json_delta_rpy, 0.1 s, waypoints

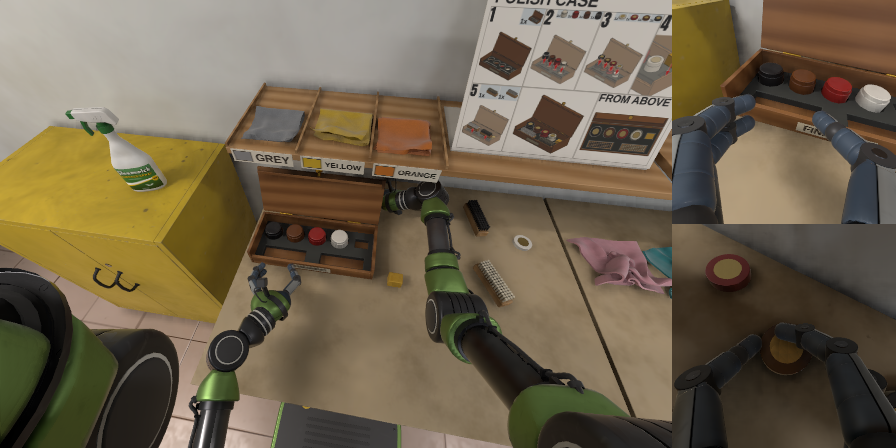R 769 -52 820, 69 33 -64, 54 -83 15, 30, tips 0 -30 145, 12 0 143, -12 34 147. L 403 214 890, 92 21 -33, 22 -98 1, 56, tips 0 37 145, 12 -36 147, -12 -36 147. Base. Camera 105 11 1531, 59 9 -80, 14 -99 0

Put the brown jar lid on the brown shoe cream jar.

{"right": {"position": {"x": -1.7, "y": -2.3, "z": 6.0}, "rotation": {"roll": 0.3, "pitch": 0.0, "yaw": -0.4}, "grip": 0.13, "thumb": {"thumb_x": 0.0, "thumb_y": 5.0, "thumb_z": -0.6}, "index": {"index_x": 0.0, "index_y": 0.6, "index_z": 0.9}, "middle": {"middle_x": 0.0, "middle_y": -11.4, "middle_z": -1.9}}, "left": {"position": {"x": -0.2, "y": -0.9, "z": -0.1}, "rotation": {"roll": -0.1, "pitch": 0.3, "yaw": 0.5}, "thumb": {"thumb_x": 0.0, "thumb_y": -0.5, "thumb_z": 0.1}, "index": {"index_x": 0.0, "index_y": 0.1, "index_z": -0.1}, "middle": {"middle_x": 0.0, "middle_y": -0.4, "middle_z": -0.2}}, "base": {"forward": 0.1, "left": -0.1, "turn_left": 0.0}}
